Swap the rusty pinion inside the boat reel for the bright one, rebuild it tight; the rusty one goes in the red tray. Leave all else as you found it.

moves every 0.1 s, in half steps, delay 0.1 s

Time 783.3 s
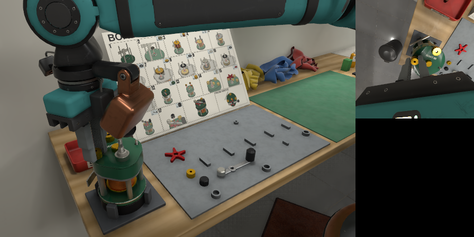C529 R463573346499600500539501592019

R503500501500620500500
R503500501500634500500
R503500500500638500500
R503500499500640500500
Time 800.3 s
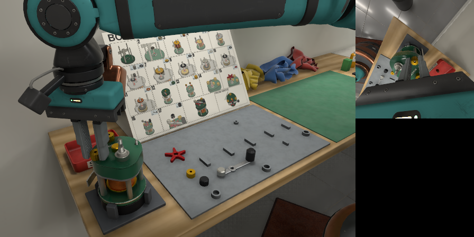C529 R463573345500600499403500526019

R503496501500596500500
R503496500500554500500
hold
hold
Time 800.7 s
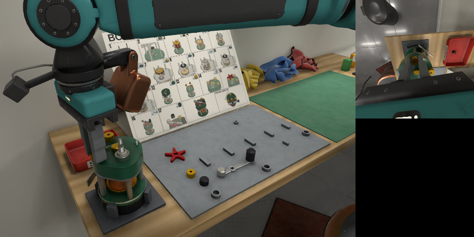C529 R463573345499600500435500576019

hold
hold
R502496501500500500514
R502496501500500500507
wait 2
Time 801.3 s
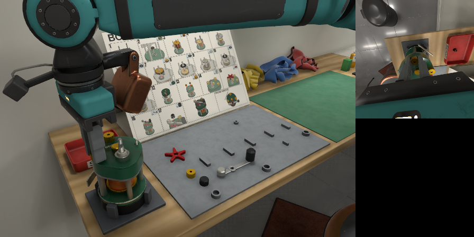C529 R463573346500600500437500578019

hold
hold
R503502503500476500500
R503502503500432500500
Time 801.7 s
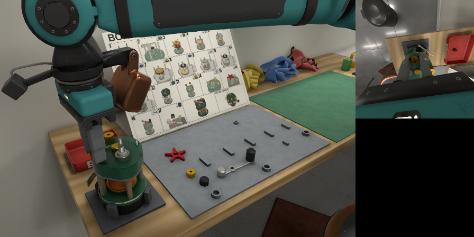C529 R463573345500600500437500578026

R504502501500394500500
R504502501500370500500
R503502501500362500500
R501500502500360500500
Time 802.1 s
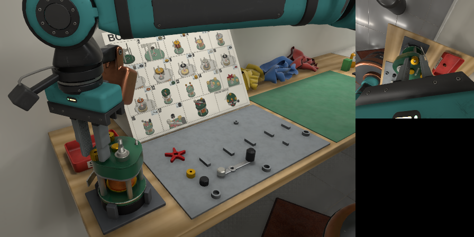C529 R463573345500600500405500531026

R500498502500358500500
R502498502500358500500
R502498500500358500500
R502500501500360500500
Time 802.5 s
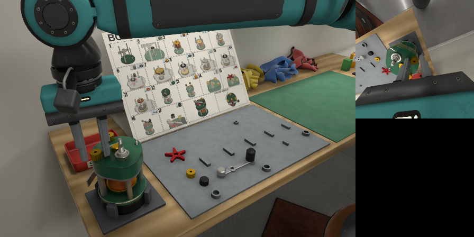C529 R463573345501600500417501444026

R503500499499360502500
R504502501499360501500
R506500501498358501500
R503500503500358500500
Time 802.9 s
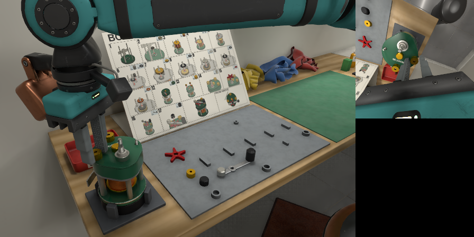C529 R464573345501600500472500404026

R502502502500358500500
R502502502500358500500
R504500501500358500500
R504500502500360500500
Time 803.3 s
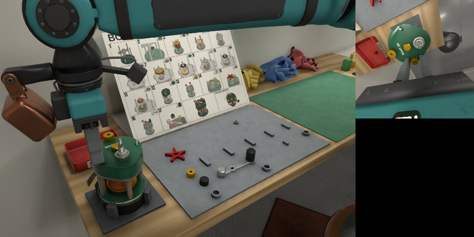C529 R464573346500600501550501414026

R503500502500360500500
R503500503499360499500
R503500501499358498500
R503500501500358500500
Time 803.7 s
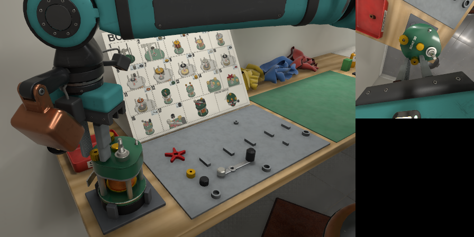C529 R464573346500600501597500476026

R502500502500358500500
R502498502500358500500
R502500501500360500500
R502500501500360500500
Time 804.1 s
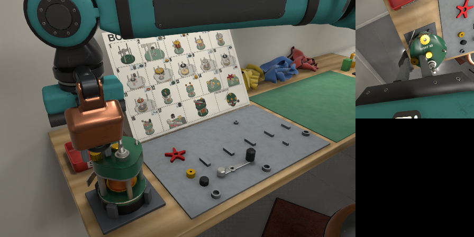C529 R463573346499600501585500553026

R504500501500384500500
R504498502500424500500
hold
hold
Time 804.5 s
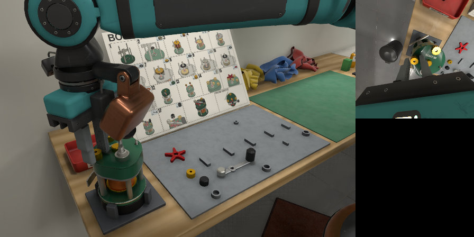C529 R463573346499600500540500592026

hold
hold
R503500501500502500474
hold
hold
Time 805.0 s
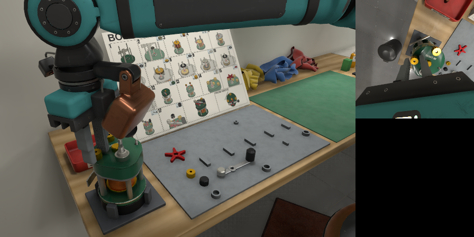C529 R463573346499600500537500593024

R503500501500500500500
R503500501500506500500
R503500503500544500500
R503502503500586500500
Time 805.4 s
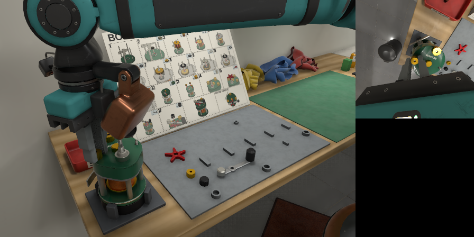C529 R463573346499600500540500592018

R503500501500618500500
R503500501500634500500
R501500501500638500500
R502500501500640500500
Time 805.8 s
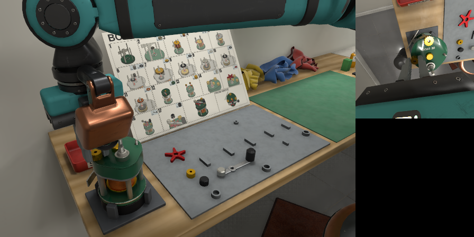C529 R463573346500600501587500550018

R502500501500640500500
R502500502500640500500
R502498502500640500500
R503498504500638500500
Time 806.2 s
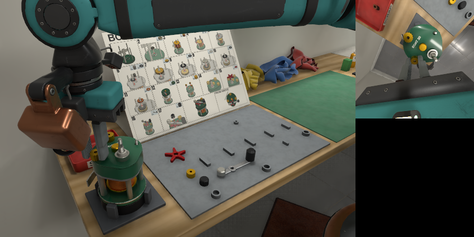C529 R464573346500600501596500473018

R503498503500638500500
R505498504500638500500
R506498503500640500500
R503498502500640500500
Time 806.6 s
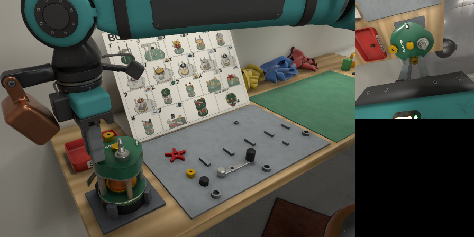C529 R464573346501600501549500413018

R504498502500640500500
R504498501500640500500
R504500500500640500500
R504500501500640502500
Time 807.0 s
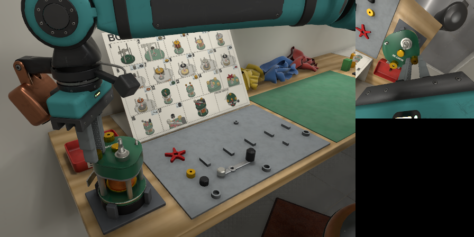C529 R464573346501600500463500407018

R504500500501640502500
R504500499500640500500
R503500500500640500500
R503500499500640500500
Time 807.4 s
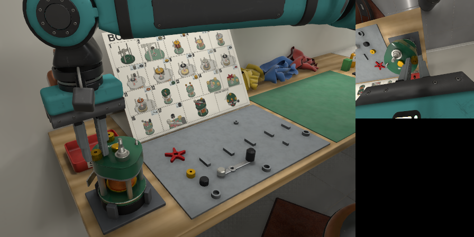C529 R463573345500600500412500452018

R503500499500640500500
R502500498500642500500
R502500500500642500500
R502500502500634500500
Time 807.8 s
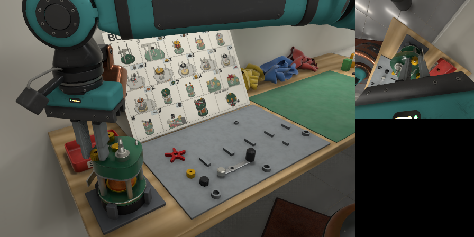C529 R463573345500600500407500538019

R503498501500598500500
hold
hold
hold
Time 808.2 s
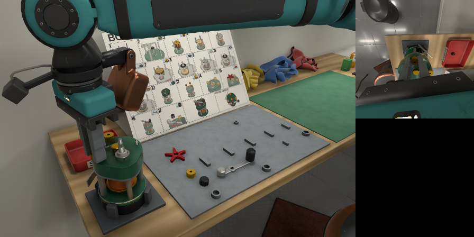C529 R463573345500600500430500572019

hold
hold
R504500501500502500514
R504500501500502500508
hold
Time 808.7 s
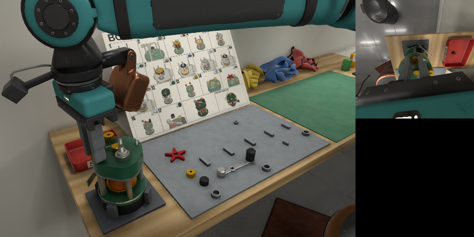C529 R463573345500600500432500573028

hold
R501500501
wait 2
R503484503
R503464503
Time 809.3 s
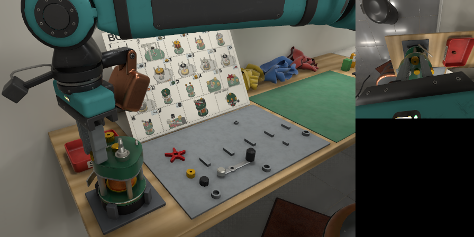C529 R463573345500600500432500573026

R506440503499496501500
R507430504499490501500
R516438507500470500500
R521456509500446500504
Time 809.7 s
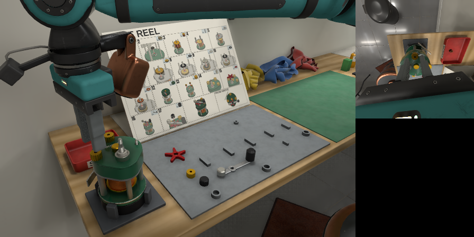C529 R463565346500600500431500572026

R531476515500414500500
R536488519500388500500
R543496523500370500500
R545498525500364500500
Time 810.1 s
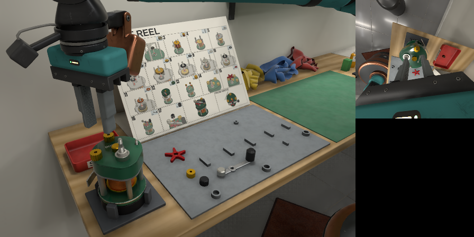C529 R467560347500600500408500538030

R546500525500362500500
R544500526500360500503
R546498525500360500500
R547498523500360500496
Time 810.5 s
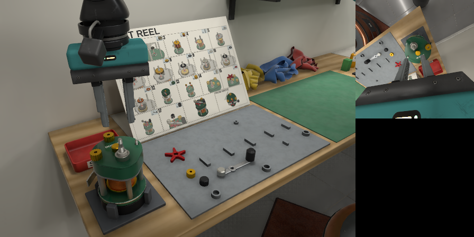C529 R475560351501600500407501462033

R547496524500362500500
R547498524500362500500
R546500525500362500500
R546500526498360501500
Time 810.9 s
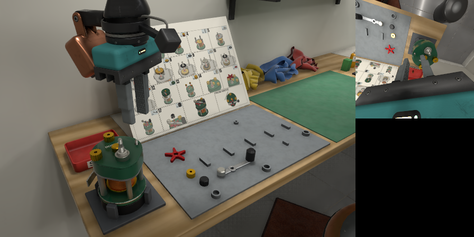C529 R482559355501600500462501408029

R546500525498360500500
R546500526500360500500
R546500524500360500500
R548502525500360500500
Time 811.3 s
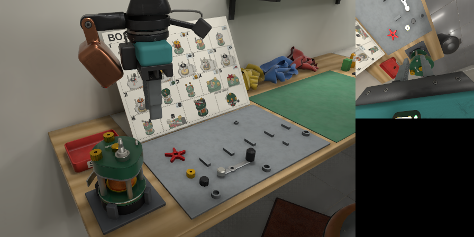C529 R489559359500600500539500408029

R545502526500362500500
R545504529500362500500
R544514527500362500500
R543526526500366500500
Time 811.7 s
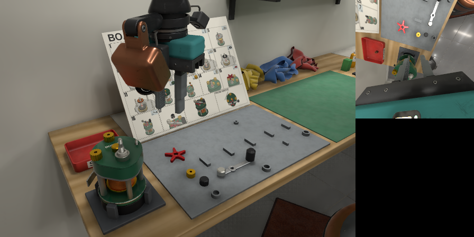C529 R496560364500600501593501463029

R543552522500376498500
R540574518500392498500
R532602512500420500500
R521622505500448500500
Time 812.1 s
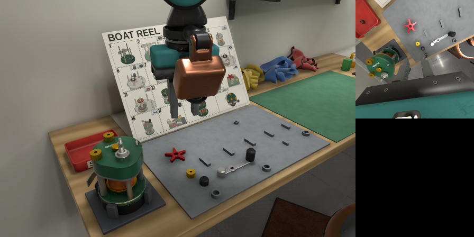C529 R503569368500600500592500539029

R514626503500474500500
R508618502
R505596503500496500500
R504570505
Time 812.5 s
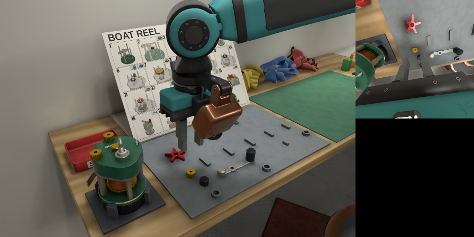C529 R505586368500600500584500554029

R503542502
R503520502
hold
hold
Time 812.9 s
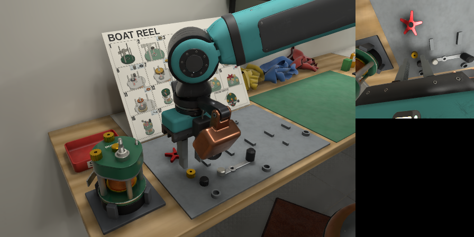C529 R505595368500600500584500554029

hold
R503512502
R502524504
R501532503
R499532502500500500503
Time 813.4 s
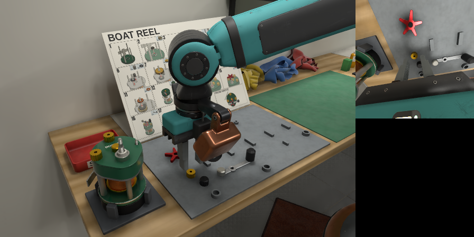C529 R505597369500600500584500554029

R499530502
R501526503
R501518503500500500496
R502508501
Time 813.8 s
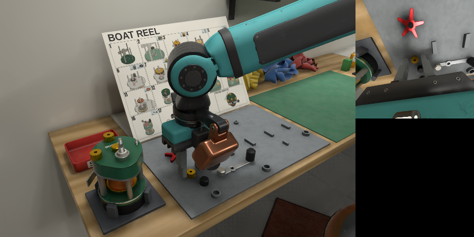C529 R505602369500600500584500554032

hold
hold
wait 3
R502500501500500500486
hold
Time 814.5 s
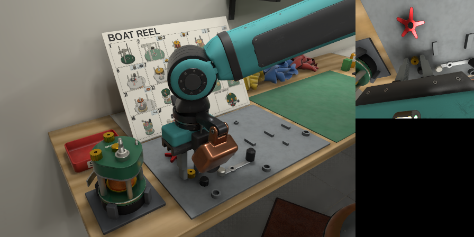C529 R505603369500600500584500554028

hold
hold
R502494501
R503482499499500502495
R503472499
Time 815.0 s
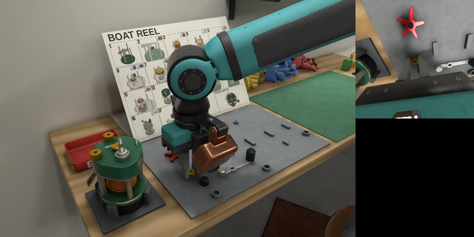C529 R505603369500600500584500554019

R503466499
R500472500
R500482500
hold
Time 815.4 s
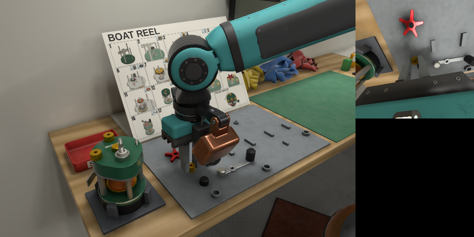C529 R505598369499600500584500554018

hold
hold
hold
R503482502
R504460500
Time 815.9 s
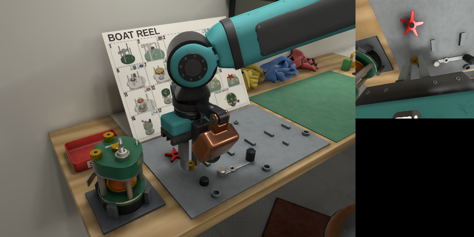C529 R504597368500600500584500554018

R506424502
R505396503
R502372501500498500500
R495362497500494500500
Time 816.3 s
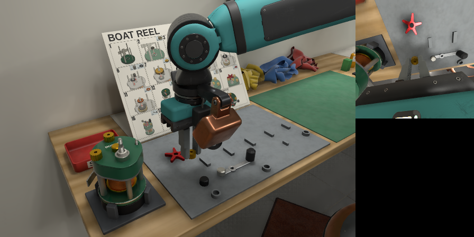C529 R505587369499600500584500554018

R482372491500480500500
R468392483501464498500
R442424472501440498500
R418452459500420500500
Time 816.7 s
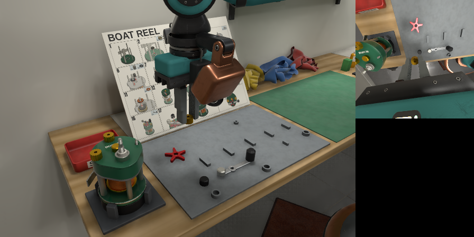C529 R501564367500600500576500565018

R402478453500404500500
R400494454500402500500
R417508463500416500500
R438520473501438502500
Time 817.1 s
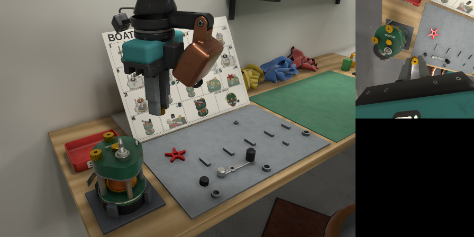C529 R488559360500600500541500591018

R464534484499462503500
R480544494498480502500
R491548497
R496542499
